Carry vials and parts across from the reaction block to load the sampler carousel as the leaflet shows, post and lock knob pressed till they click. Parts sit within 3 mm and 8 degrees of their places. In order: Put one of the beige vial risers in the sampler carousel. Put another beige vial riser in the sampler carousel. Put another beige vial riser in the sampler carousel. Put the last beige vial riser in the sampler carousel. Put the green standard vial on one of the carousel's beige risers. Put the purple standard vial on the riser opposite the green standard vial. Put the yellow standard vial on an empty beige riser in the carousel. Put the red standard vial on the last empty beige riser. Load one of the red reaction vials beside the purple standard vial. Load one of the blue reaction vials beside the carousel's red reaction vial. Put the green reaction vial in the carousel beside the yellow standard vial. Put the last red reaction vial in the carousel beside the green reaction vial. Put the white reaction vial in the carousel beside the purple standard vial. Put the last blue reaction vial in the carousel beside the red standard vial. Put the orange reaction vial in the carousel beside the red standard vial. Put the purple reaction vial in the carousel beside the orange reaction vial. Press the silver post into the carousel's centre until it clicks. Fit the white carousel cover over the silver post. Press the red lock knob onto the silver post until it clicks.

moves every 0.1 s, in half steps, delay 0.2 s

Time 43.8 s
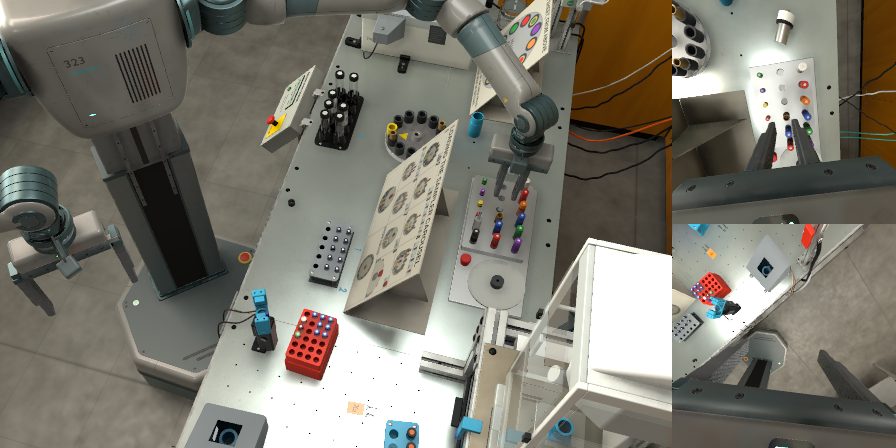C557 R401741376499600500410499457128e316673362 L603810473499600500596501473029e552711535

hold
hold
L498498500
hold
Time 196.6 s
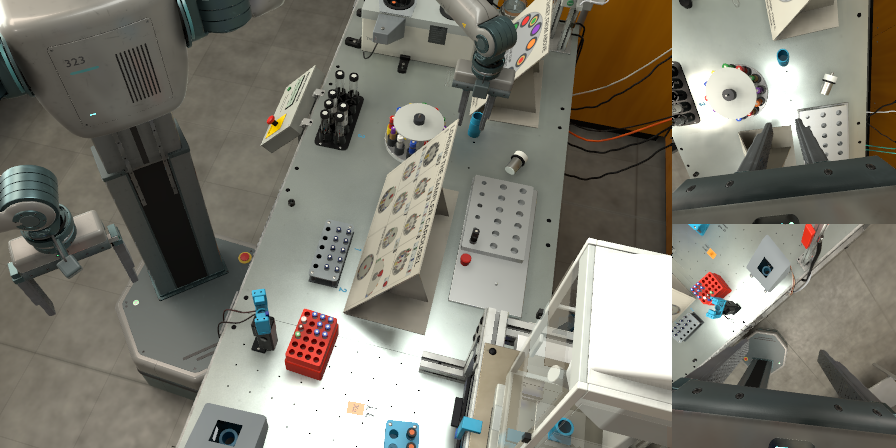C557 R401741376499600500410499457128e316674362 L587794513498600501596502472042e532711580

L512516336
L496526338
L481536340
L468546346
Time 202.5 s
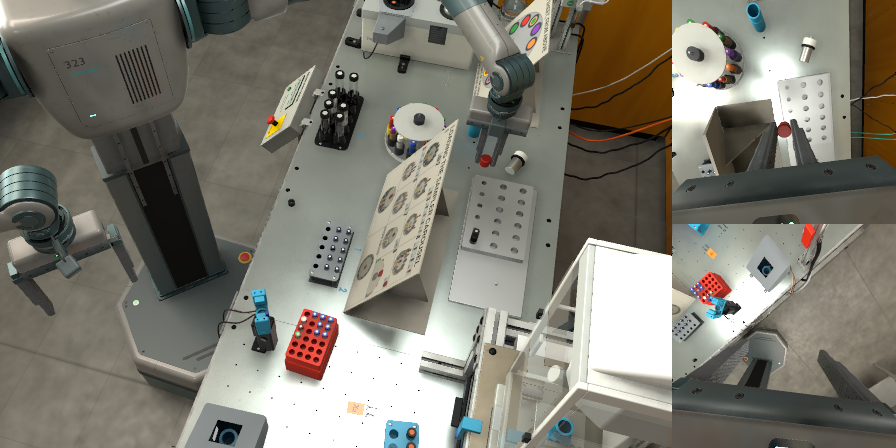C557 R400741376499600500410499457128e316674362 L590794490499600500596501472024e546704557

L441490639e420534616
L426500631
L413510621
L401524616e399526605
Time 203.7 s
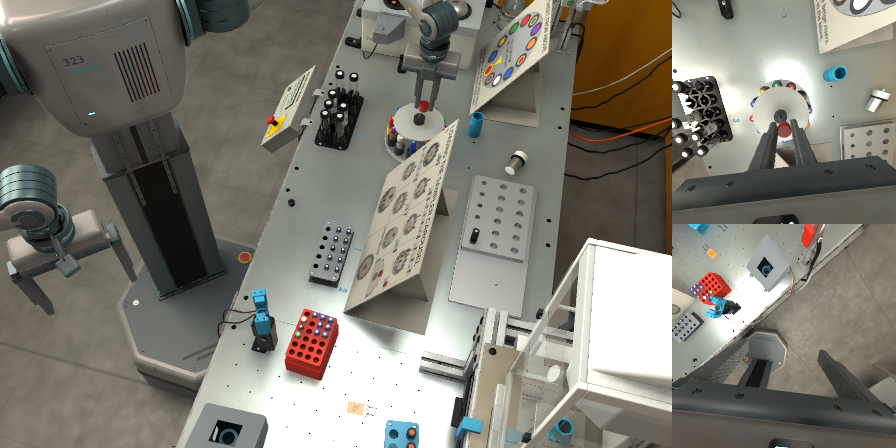C557 R400741377499600500410499457128e316674362 L559805541499600501596501472024e508715603

L494508503
hold
hold
hold
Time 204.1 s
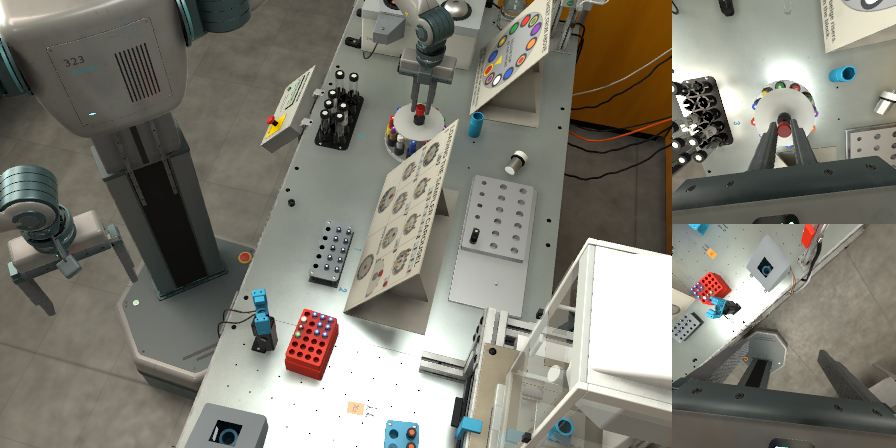C557 R401741376499600500410499457128e316674362 L558808542499600501596501472024e506716604

hold
L499504504
L501512508
L503518508e500512498
L501522504
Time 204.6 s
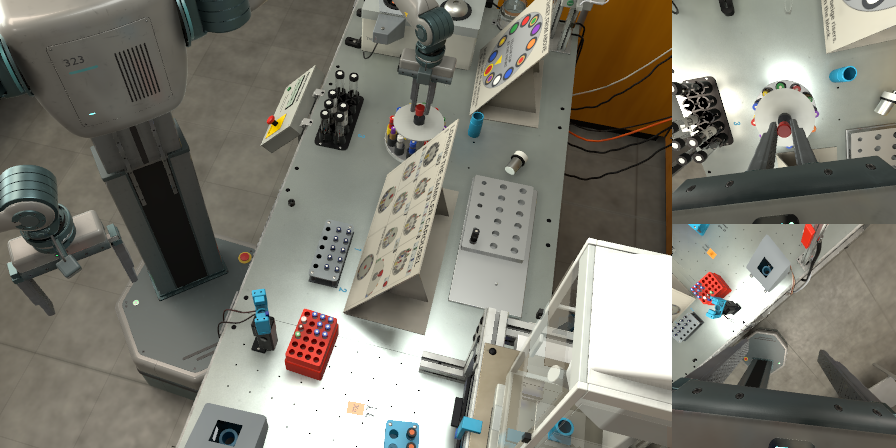C557 R400741376499600500410499457128e316674362 L558809542499600501596501472024e506716604

L502524502
L500524502
L498522502
L498520502
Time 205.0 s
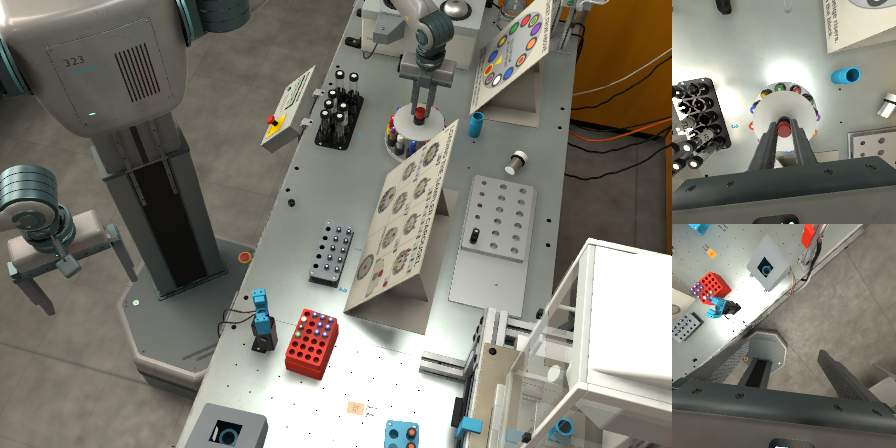C557 R400741377499600500410499457128e316674362 L559813543499600501596502472024e507717603

L497520504
hold
hold
hold
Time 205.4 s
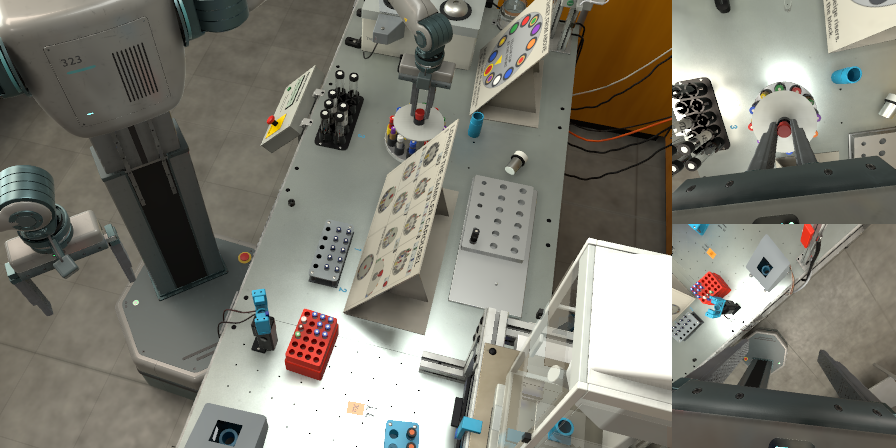C557 R400741376499600500410499457128e317674362 L559813542499600501596501472024e507717603

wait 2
L500512502
L500504502
L500498502
L500492500
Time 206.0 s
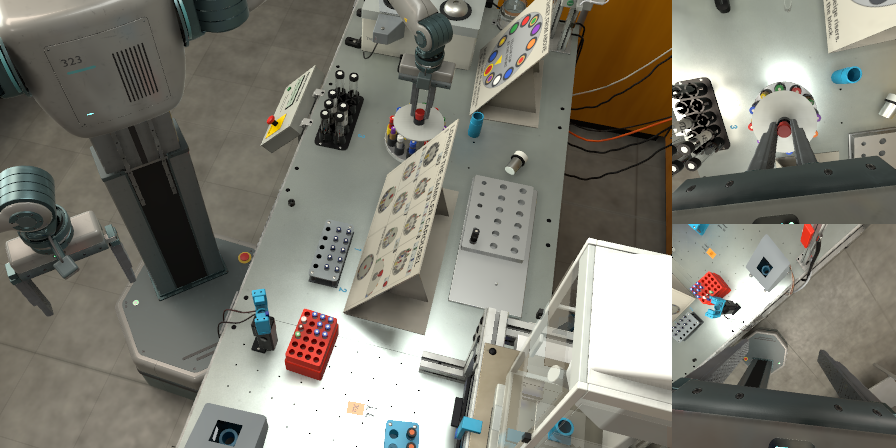C557 R400742376499600500410499457128e317674362 L559813542499600501596501472024e507717603

hold
hold
hold
hold
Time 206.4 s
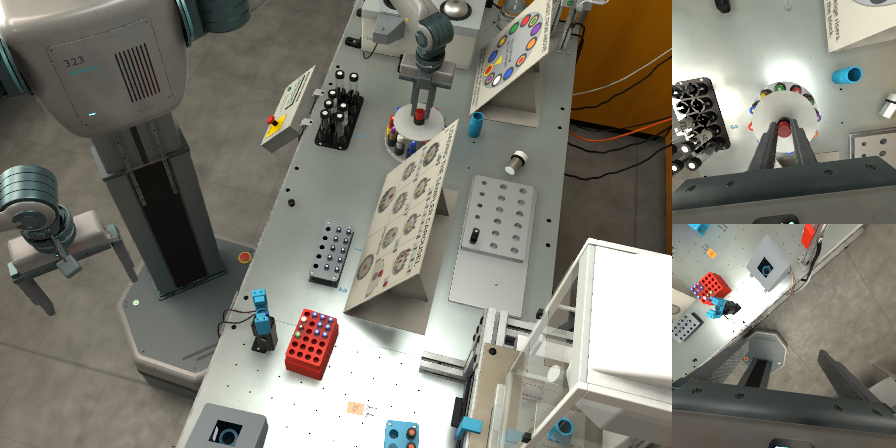C557 R401741376499600500410499457128e317674362 L559813542499600501596502472024e507717603

hold
L500498500498500498526
hold
L498500502
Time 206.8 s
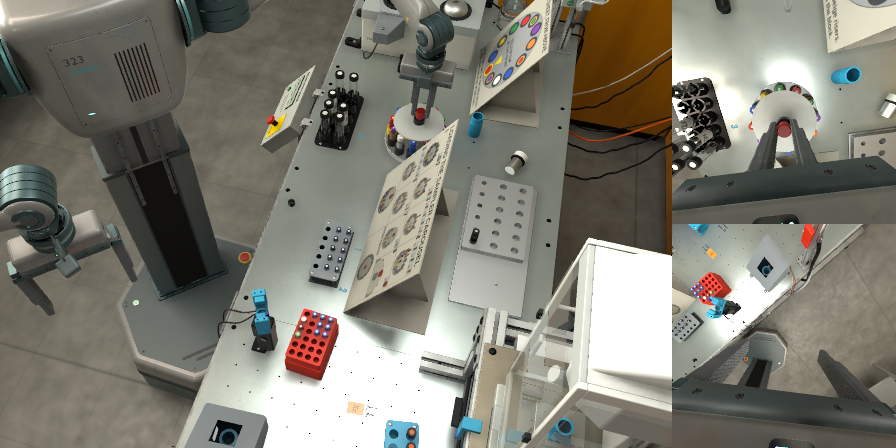C557 R400741376499600500410499457128e316674362 L559813542499600501596502472024e507717603

L496500501500500500500
L496496501e500508498
L498482502
L497464504
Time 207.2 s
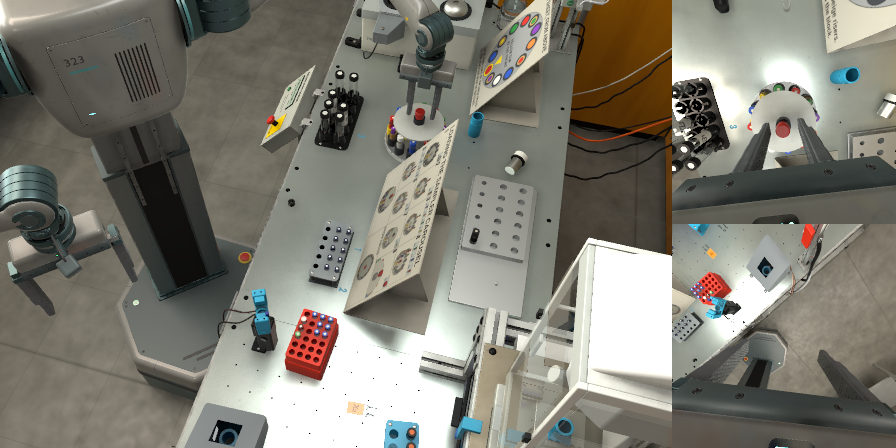C557 R400741376499600500410499457128e316674362 L559813542499600501596501472050e507717603

L497434504
L493406505e484480514
L476384499e477474519
L454378494e471480520
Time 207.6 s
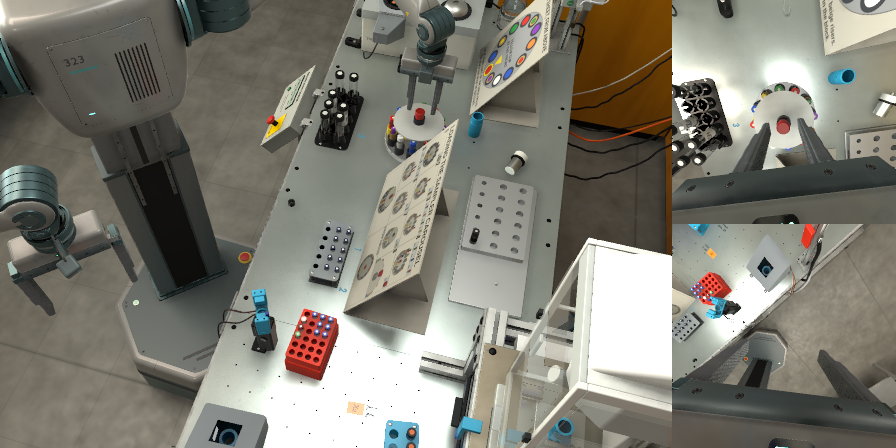C557 R401741376499600500410499457128e316674362 L559807543499600501596501472050e506716604

L433396487
L422424483
L426456482
L440478484
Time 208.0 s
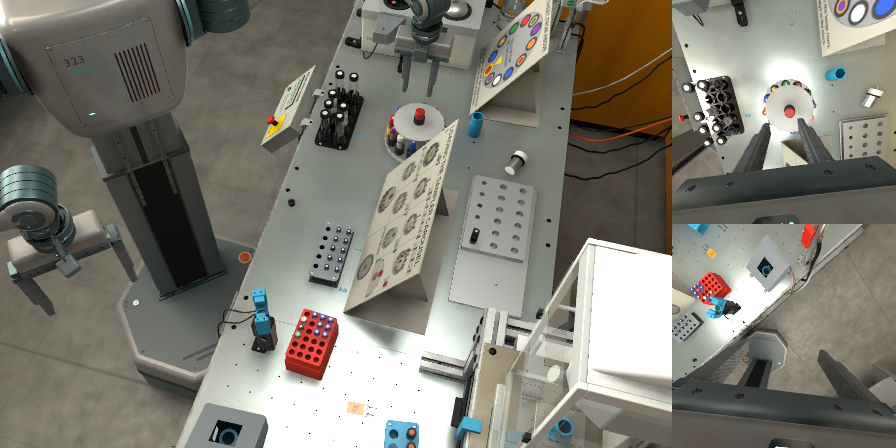C557 R400741376499600500410499457128e316674362 L553790541500600501596501472050e501713607

L461490489
Le498502502
hold
hold
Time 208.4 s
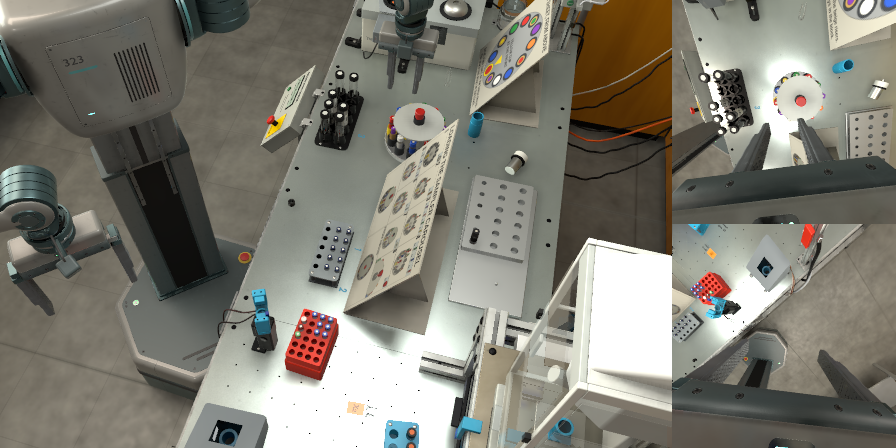C557 R400741376499600500410499457128e317674362 L544786539500600501596501472050e498711609

hold
hold
L510500503500500500492
L525508505
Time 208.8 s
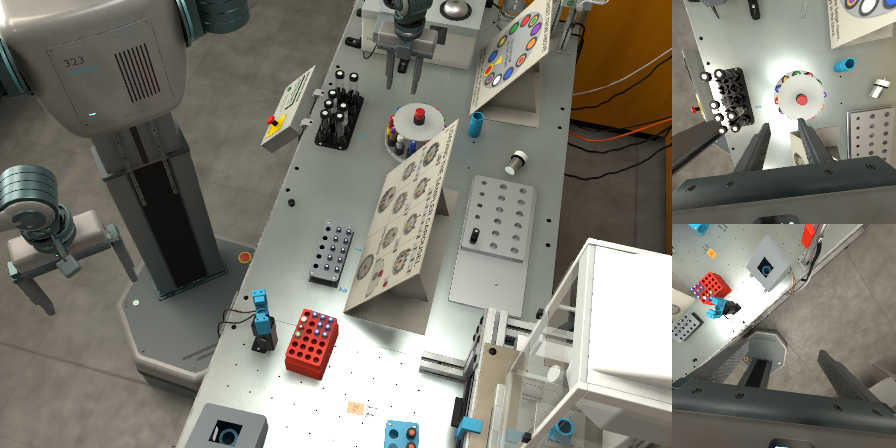C557 R400741376499600500410499457128e317674362 L544786539499600501596501472050e498711609

L551522509e526504485
L569542513e535514477
L571566514e538518475
L561584512e536522475
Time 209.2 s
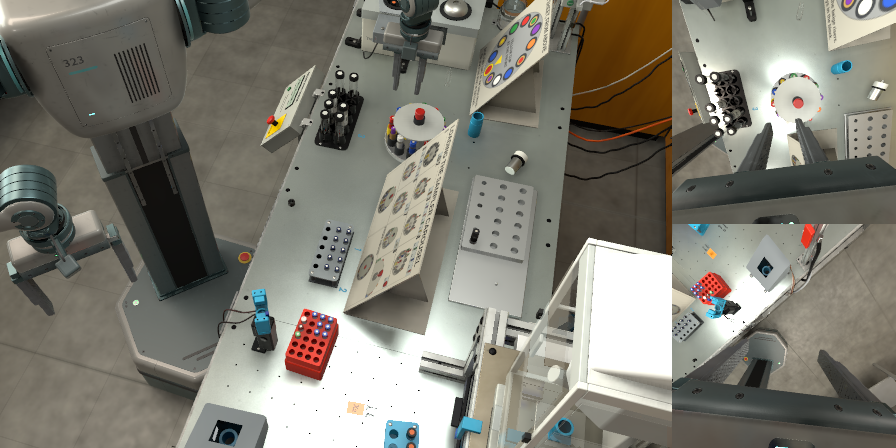C557 R400741376499600500410499457128e316674362 L547787539499600501596501472042e500711609

L539584509
L521572509
L507552505
L499536504
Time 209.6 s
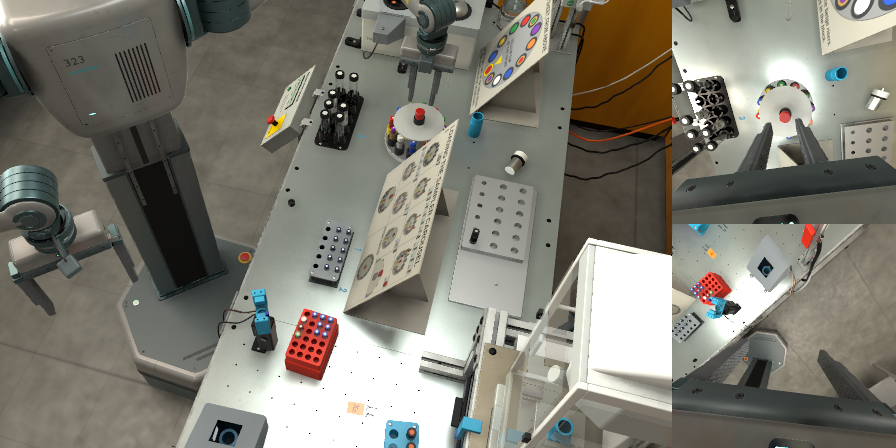C557 R401741376499600500410499457128e316674362 L558800541498600501596502472042e505714605

L498520502
hold
hold
hold
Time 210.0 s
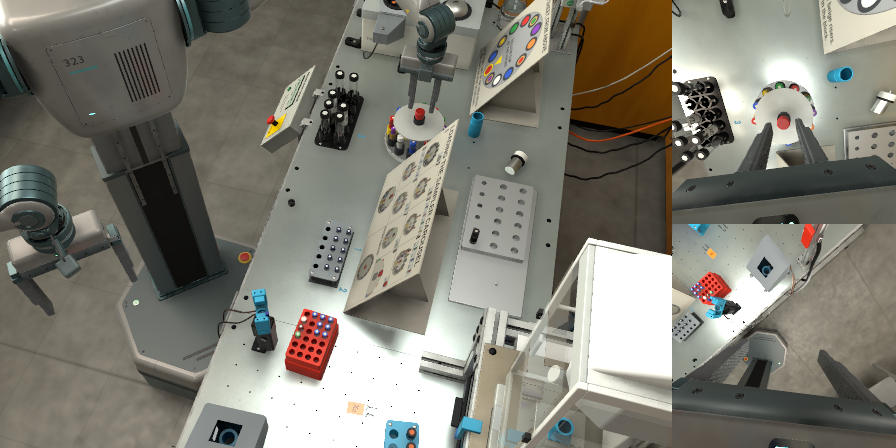C557 R400741376499600500410499457128e316674362 L559806542499600501596501472042e506715604

hold
L496512501
L494524503e503512496
L494532503
L495530503
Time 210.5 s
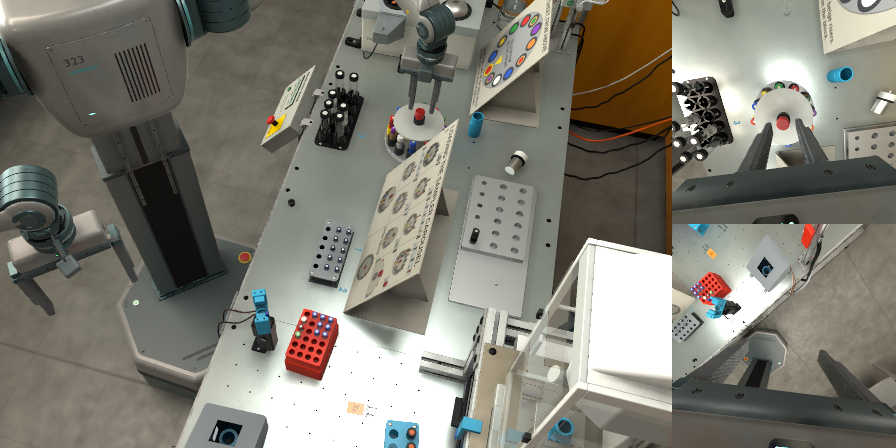C557 R400741376499600500410499457128e316674362 L559807542499600501596501472042e506715604

hold
hold
L498502502
L498500502500500500460
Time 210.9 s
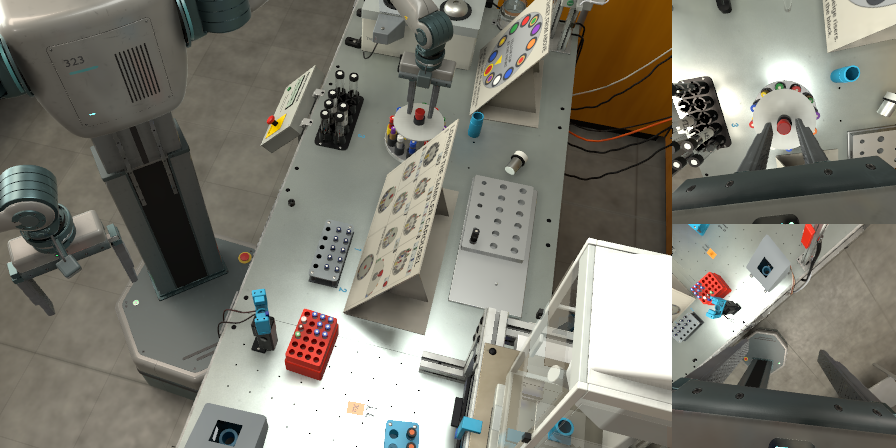C557 R400741376499600500410499457128e316674362 L558812542499600501596501472042e507717603

L498498502500500500460
L498498502500500500475
hold
L496496501
